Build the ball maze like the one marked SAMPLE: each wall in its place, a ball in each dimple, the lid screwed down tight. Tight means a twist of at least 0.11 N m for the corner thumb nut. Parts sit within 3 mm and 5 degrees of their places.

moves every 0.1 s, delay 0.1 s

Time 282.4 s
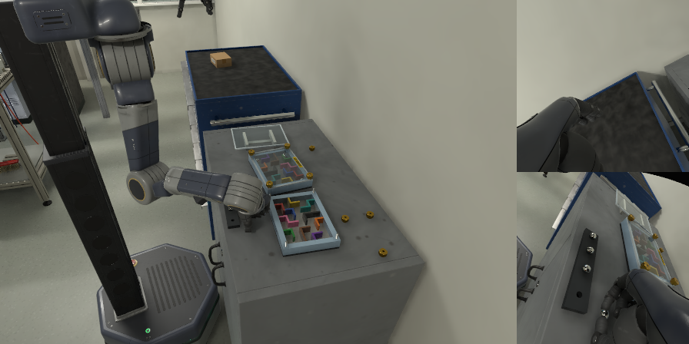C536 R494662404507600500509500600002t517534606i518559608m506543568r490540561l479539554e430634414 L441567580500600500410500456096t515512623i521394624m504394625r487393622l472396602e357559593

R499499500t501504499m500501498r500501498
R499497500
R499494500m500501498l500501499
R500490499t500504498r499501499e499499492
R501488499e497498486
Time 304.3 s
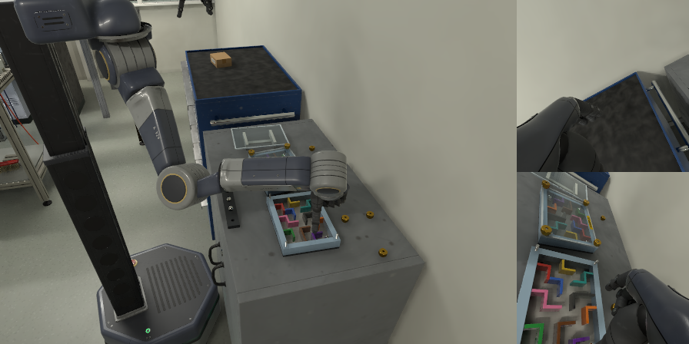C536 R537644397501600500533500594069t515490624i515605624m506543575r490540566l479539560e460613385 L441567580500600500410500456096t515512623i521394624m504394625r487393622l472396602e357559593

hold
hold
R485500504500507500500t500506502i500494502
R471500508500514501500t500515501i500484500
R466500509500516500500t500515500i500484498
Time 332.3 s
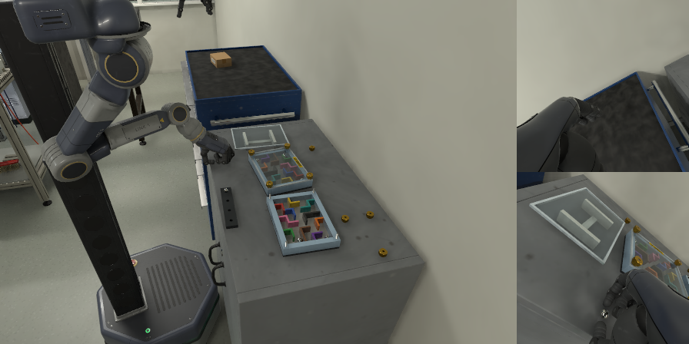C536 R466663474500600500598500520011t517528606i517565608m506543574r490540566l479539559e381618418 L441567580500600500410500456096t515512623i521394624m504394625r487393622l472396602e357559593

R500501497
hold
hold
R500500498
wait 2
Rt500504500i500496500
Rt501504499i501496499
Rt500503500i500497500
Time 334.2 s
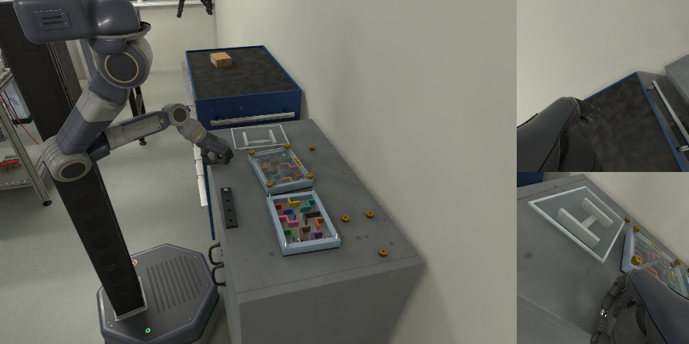C536 R466663474500600500598500520001t518534605i519558606m506543568r490540560l479540554e381618418 L441567580500600500410500456096t515512623i521394624m504394625r487393622l472396602e357559593

Rt500502500i500497500m500500497l500500498
Rt500501500i500498500m500501498l500501499
Rt499500500i500499500m500501500r500501500l500501500
R499497498m500501502r500501501l500500502
R499494498t500499500m500500504r500500503l500499503
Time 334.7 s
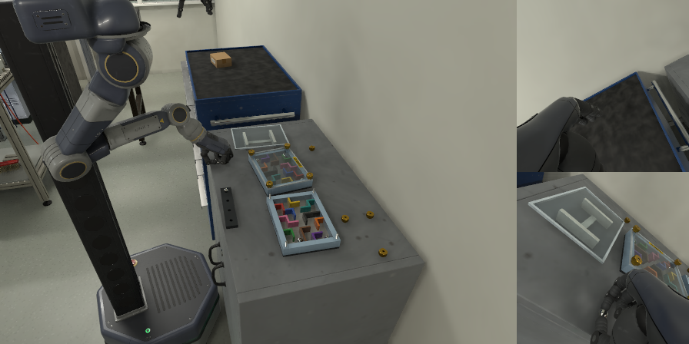C536 R466663474500600500598500520002t518534606i518559608m506544565r490541558l479541553e381618418 L441567580500600500410500456096t515512623i521394624m504394625r487393622l472396602e357559593

R500495499i500499499m500500504r500499503
Rm500500504r500499503l500499502
R500499499m500500503r500500502l500500502
Rr500500502
R499499499t500501500
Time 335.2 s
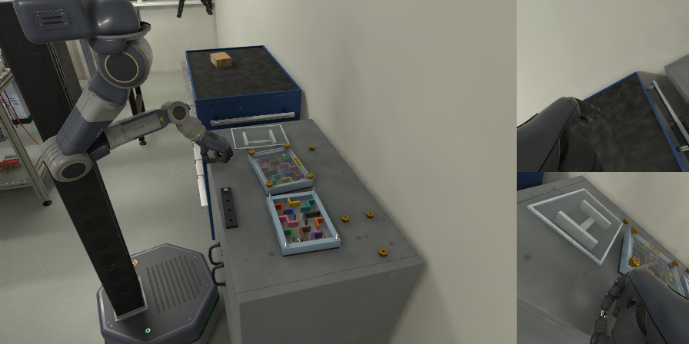C536 R466662474500600500598500520003t518533606i518559607m507544571r490541563l478540557e381618418 L441567580500600500410500456096t515512623i521394624m504394625r487393622l472396602e357559593

R499496498m500500499r499500500
R499492498t500502500r500500499l501500499
R500489499
R501486499t500501500
R502485497i500499500
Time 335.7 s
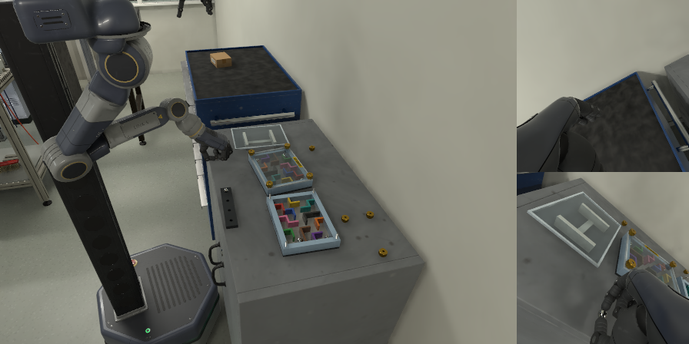C536 R466659474500600500598500520003t518533606i518559607m507544570r490541563l479540556e381618418 L441567580500600500410500456096t515512623i521394624m504394625r487393622l472396602e357559593

R503484494500502500500m500500501r500500501l500500501
R507484489500505500500t500500499
R511485484500507500500m500500502
R515488479500509500500r500500501l500500501
R517492476500511500500
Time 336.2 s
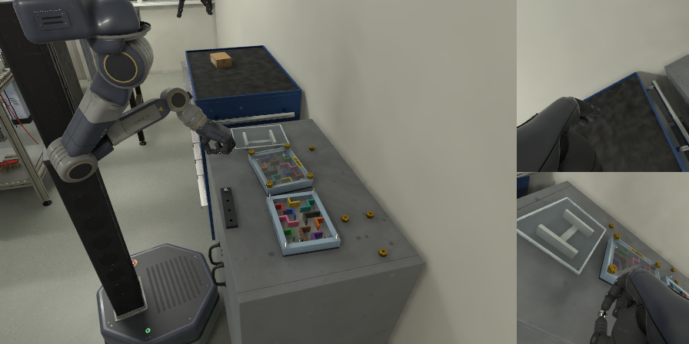C536 R469650470500600500599500513003t518533606i518559608m507544571r490541563l479540557e383620420 L441567580500600500410500456096t515512623i521394624m504394625r487393622l472396602e357559593

R519496475500512500500
R520498475500512500500r500500501
R521499474500512500500
R522500474500512500500
R523499476500513499500
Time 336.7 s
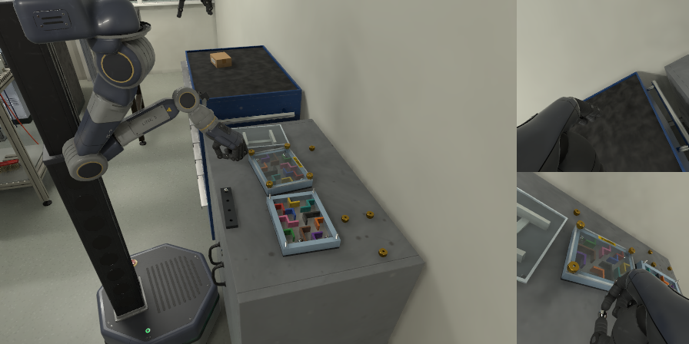C536 R481648455500600500599500489003t518533606i518559608m507544572r490541565l479540558e390625427 L441567580500600500410500456096t515512623i521394624m504394625r487393622l472396602e357559593

R523499477499513500500
R524499478499512500500
R525499479500513500500
R525499480500513500500
R526500480500513499500
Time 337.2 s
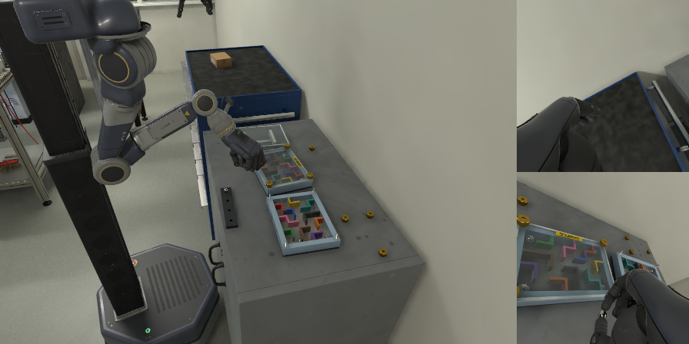C536 R495648444499600500594500465003t518533606i518559608m507544572r490541565l479540558e406632430 L441567580500600500410500456096t515512623i521394624m504394625r487393622l472396602e357559593

R526500480500513499500
R526500481500513500500
R526500483500513500500
R525500484500513500500
R526500485500513500500
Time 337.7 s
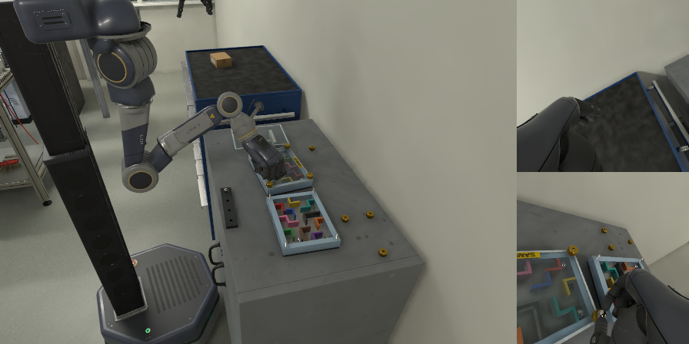C536 R510648434500600500582500443003t518533606i518559608m507544572r490541565l479540558e425635426 L441567580500600500410500456096t515512623i521394624m504394625r487393622l472396602e357559593

R528500485500513499500
R529500485500513499500
R528500486500513500500
R527501487500513500500
R526504488500512500500e530492492
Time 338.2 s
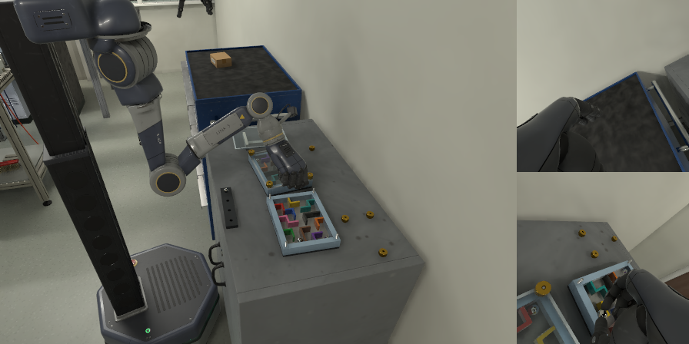C536 R524648427500600500567500426003t518533606i518559608m507544572r490541565l479540558e441634422 L441567580500600500410500456096t515512623i521394624m504394625r487393622l472396602e357559593

R521507490500509500500e522493493
R515510493500507499500
R507510496
R501509498
R499505499500500500500
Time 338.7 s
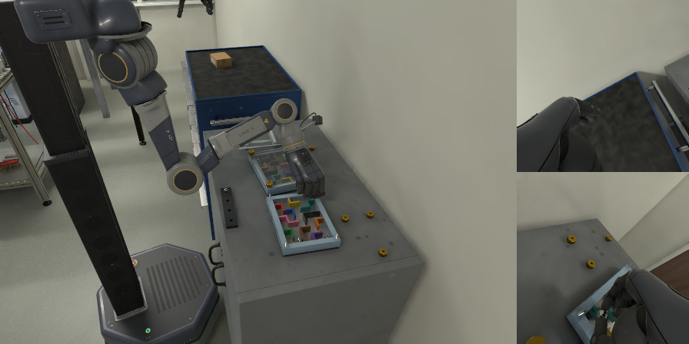C536 R534653423500600500555500416003t518533606i518559608m507544572r490541565l479540558e450631420 L441567580500600500410500456096t515512623i521394624m504394625r487393622l472396602e357559593

hold
hold
R500501501
R500503502
R500504502
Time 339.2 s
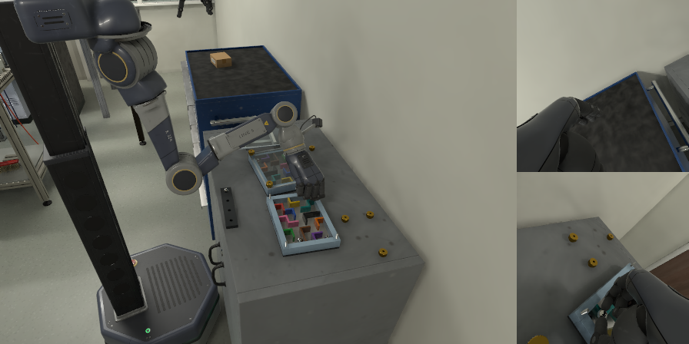C536 R534655423500600500554500416003t518533606i518559608m507544572r490541565l479540558e450631420 L441567580500600500410500456096t515512623i521394624m504394625r487393622l472396602e357559593

R500504502
hold
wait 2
R499500498
R498501497
hold
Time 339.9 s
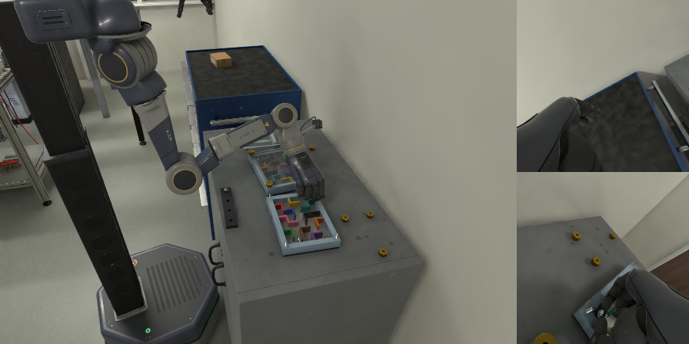C536 R534656424500600500555500416003t518533606i518559608m507544572r490541565l479540558e450632420 L441567580500600500410500456096t515512623i521394624m504394625r487393622l472396602e357559593

hold
hold
hold
Ri500499500
Rt500498500i500501500
hold
